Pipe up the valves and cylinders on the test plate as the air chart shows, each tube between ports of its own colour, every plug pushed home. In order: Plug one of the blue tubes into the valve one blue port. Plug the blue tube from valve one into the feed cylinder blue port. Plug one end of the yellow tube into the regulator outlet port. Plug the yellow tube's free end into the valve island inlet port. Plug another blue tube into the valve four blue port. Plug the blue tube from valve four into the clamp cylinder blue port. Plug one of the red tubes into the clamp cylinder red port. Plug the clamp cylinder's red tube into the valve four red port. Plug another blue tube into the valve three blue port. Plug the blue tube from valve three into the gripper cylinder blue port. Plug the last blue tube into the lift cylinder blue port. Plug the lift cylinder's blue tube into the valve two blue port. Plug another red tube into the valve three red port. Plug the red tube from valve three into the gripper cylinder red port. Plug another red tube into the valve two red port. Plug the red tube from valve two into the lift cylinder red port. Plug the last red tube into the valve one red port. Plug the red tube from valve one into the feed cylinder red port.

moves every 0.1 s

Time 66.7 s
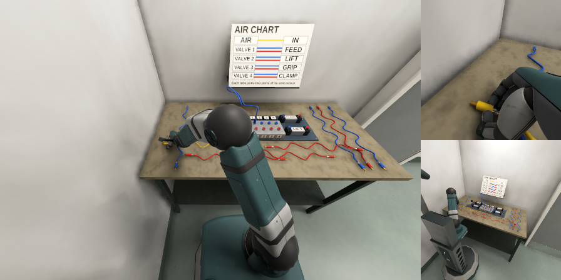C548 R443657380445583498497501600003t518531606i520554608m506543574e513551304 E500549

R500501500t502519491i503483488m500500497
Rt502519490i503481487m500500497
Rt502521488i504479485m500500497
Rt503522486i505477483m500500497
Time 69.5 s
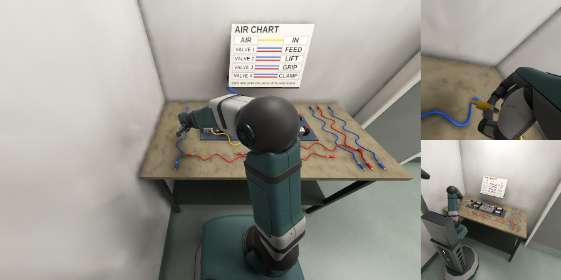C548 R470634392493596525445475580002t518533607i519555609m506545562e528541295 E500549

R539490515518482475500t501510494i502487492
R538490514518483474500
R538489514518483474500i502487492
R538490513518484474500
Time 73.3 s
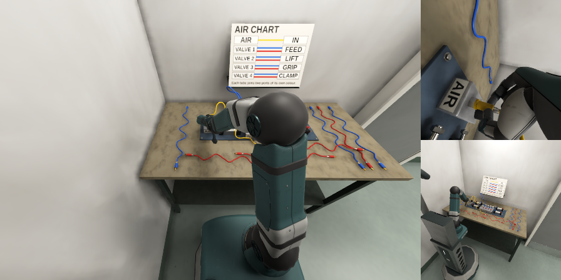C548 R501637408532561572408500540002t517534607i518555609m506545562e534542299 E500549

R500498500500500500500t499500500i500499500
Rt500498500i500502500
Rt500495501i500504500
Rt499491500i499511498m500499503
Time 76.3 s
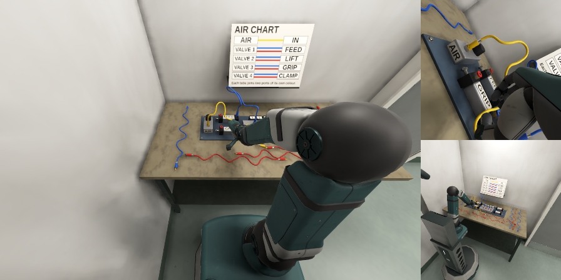C548 R536638384517592536465472590016t517525606i518568608m506544574e546533279 E500549

R553510491494528519500
R553510490494528519500
R553509490494529519500
R552510490494529518500
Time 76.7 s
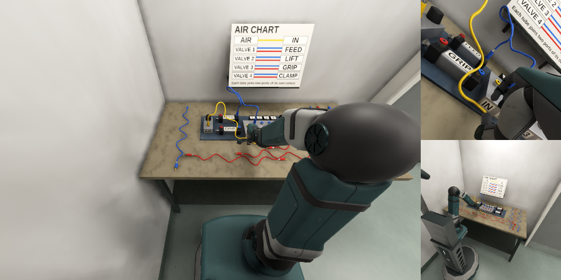C548 R558642379499597522517478596016t517525606i518568608m506544574e549533279 E500549

R549511491494527516500
R544512491495524514500
R534513493496518510500
R524514495497512507500
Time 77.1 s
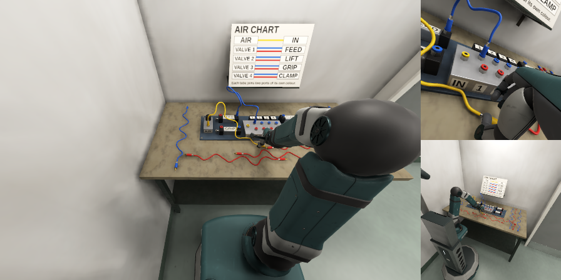C548 R573647376485597518551492586016t517525606i518568608m506544574e553534282 E500549

R514510498499506503500
hold
hold
hold
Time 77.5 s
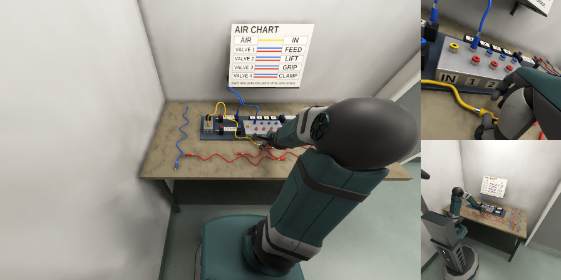C548 R576650375484597518555494583016t517525606i518568608m506544574e555535284 E500549

R502506501499500500500
R502512502
R501514501
R500513498
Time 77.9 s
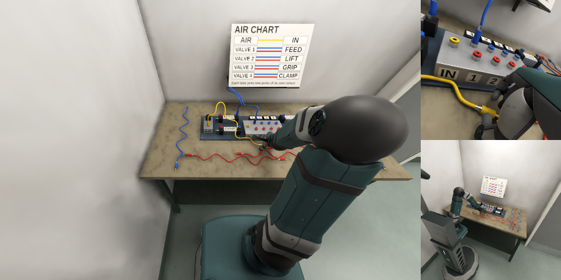C549 R577653375484597517555495583016t517525606i518568608m506544574e556536288 E500549

R498508492
R496502488
R496494489
R498487493
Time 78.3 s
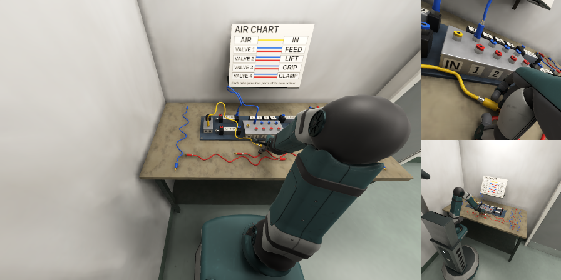C548 R576654372484597517555494583016t517525606i518568608m506544574e555536286 E500549

R500484499
R501483502
R500489502
hold
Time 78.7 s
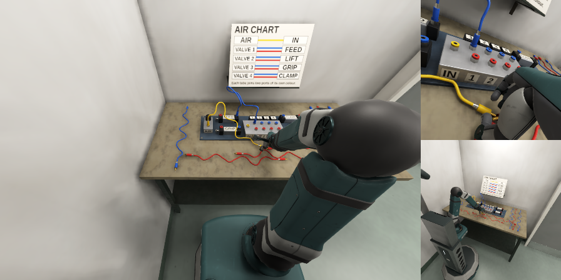C548 R576649372484597517555495583016t517525606i518568608m506544574e554534281 E500549

hold
hold
hold
R499494502494493496500
R498489503489485491500t500504499i500496499m500500499
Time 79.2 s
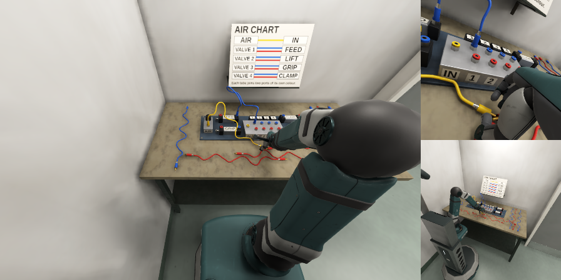C548 R576648372485598514553496585016t517525606i518568608m506544574e553534281 E500549

R497489503485478488500t500501500i500499500m500499500
R497493502483474487500t500506498i500495498m500500498
R497497502483472488500t500499500i500500501m499500500
R496498502484471488500t500503499i500496499m500500499
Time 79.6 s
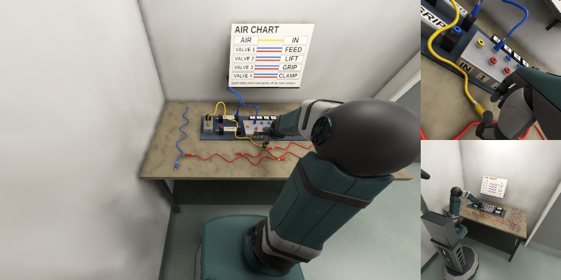C548 R575645372500600492525508596010t517529605i518565607m506544573e553534282 E500549

R496499501484471489500t500498501i500502501m500500501
R496500501485470490500
R497501501485469491500
R497501501485469493500
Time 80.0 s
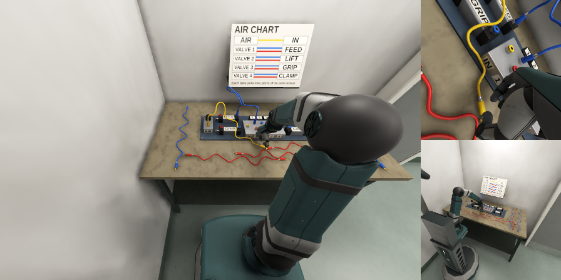C548 R575644372522594475487528595012t517528606i518566607m506544574e554536288 E500549

R497501500485469494500
R497501499486468495500
R497501499486468496500
R498501499486468497500
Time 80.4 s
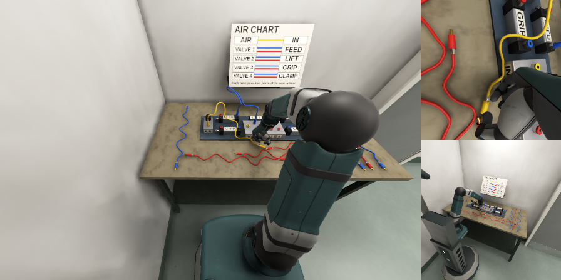C548 R575644371544585472447550569012t517528606i518567608m506544574e554539295 E500549

R499501500486468499500
R499500500487468500500
R499500500487468501500
R499500500486468503500
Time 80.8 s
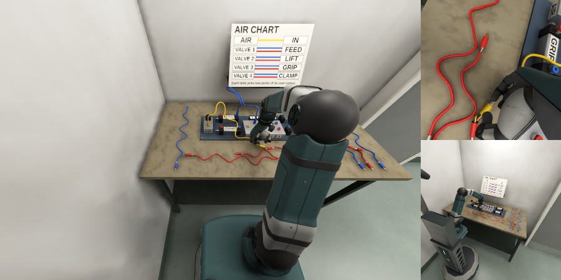C548 R574644371557580480425560528012t517528606i518567608m506544574e554542301 E500549

R500499501485468504500
R500499501485468506500
R500498501485469508500
R500498502485470509500
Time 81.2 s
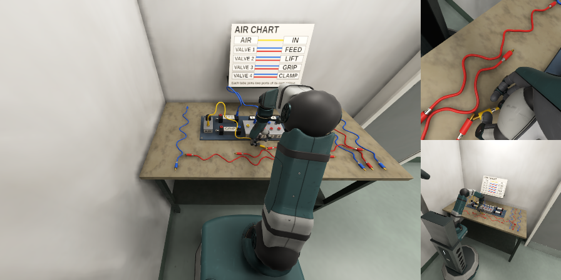C548 R575644372558581488418556485012t517528606i518567608m506544574e555546309 E500549

R500498504485471511500
R500499505484472513500
R500500506483473515500
R499503507484475515500
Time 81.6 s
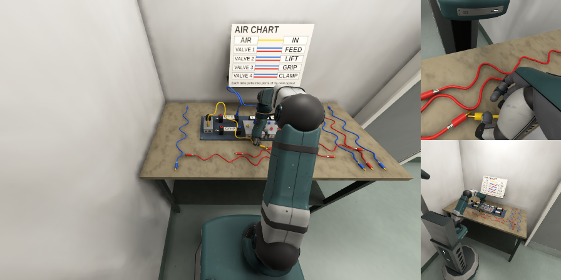C548 R575643374545589491428530438012t517528606i518567608m506544574e557554318 E500549

R500509507487482513500
R500514505491489509500
R500512502495495505500
hold
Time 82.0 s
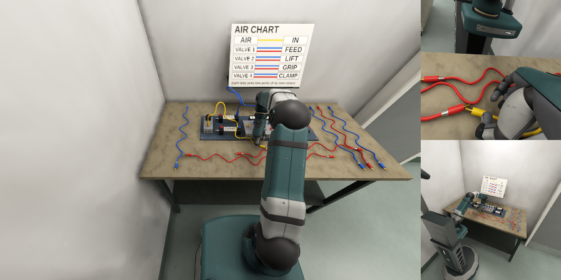C549 R574648375534593486439511422012t517528606i518567608m506544574e558563326 E500549

R500500500500500500500
hold
R500501500500500500500
R501507498500498502500
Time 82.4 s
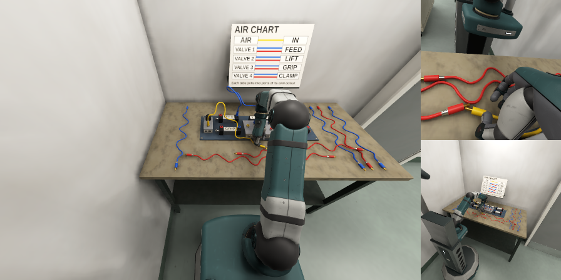C548 R574648376534593486439511422012t517528606i518567608m506544574e558563326 E500549

R502514497501496504500
R503517498501495504500
R503517498501495504500
R502514498
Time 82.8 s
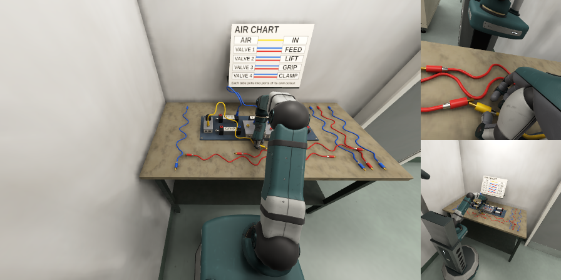C548 R575654375530595489443508418012t517528606i518567608m506544574e559564327 E500549

R501511499501499501500
hold
hold
Ri499500501
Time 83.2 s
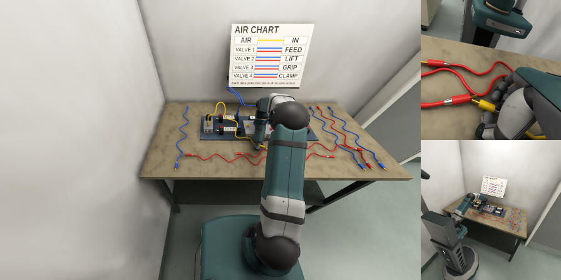C548 R575657375529595490444508418012t517528606i518566607m506544574e559565328 E500549

R500502500
Rt500505500i500496501
hold
Ri500496501
Ri500496501
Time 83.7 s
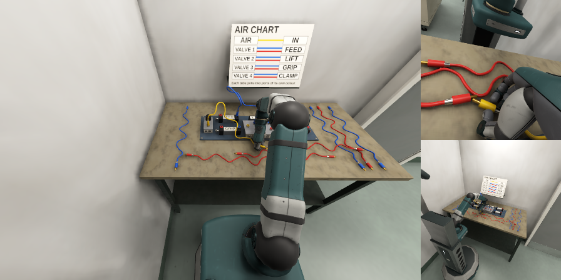C548 R576657374529595490444508418006t517532606i518563607m506544574e559565328 E500549

Rt500501500i500496501
Rt500501500i500496501
Rt500502500i500496501
Rt501502499i501498499
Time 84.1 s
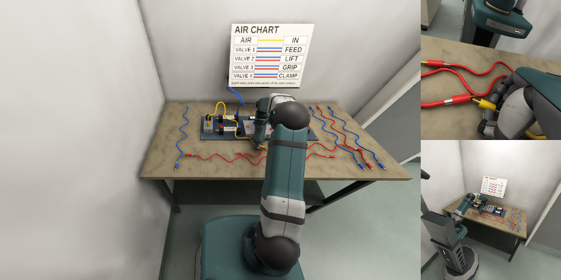C548 R576657374529595490444508418003t517533606i518558608m506544574e559565328 E500549

Rt502511494i502490494m500500498
Rt503519489i504484489m500500497
Rt503520488i504482489m500500497
Rt502521488i504481488m500500497
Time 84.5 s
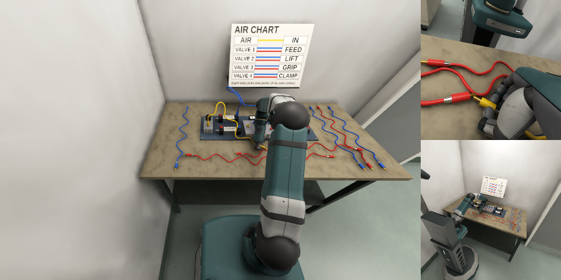C548 R575657374529595490444508418000t519535605i519557606m506544571e559565328 E500549

Rm500500497
Rm500500497
Rm500500497
hold
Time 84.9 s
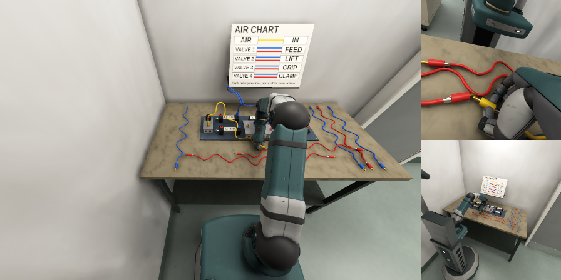C548 R576657374529595490444508418000t518536606i519557607m506544568e559565328 E500549

R500500500m500500497
R500494500
R499486500m500500497
R499479500t501517490i503483490
